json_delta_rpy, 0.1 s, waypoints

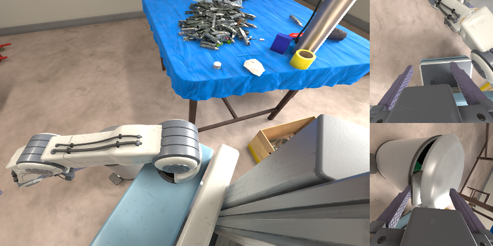R 734 -91 406, -11 -70 -70, -10 -69 71, 80. L 569 126 798, 0 0 -100, 0 -100 0, 80. Camera 193 -62 1134, 26 -49 -84, -89 -46 0

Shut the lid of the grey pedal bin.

{"right": {"position": {"x": 0.7, "y": 4.6, "z": -29.9}, "rotation": {"roll": 0.3, "pitch": -0.2, "yaw": 0.2}}, "left": {"position": {"x": -0.1, "y": 0.1, "z": -1.0}}}
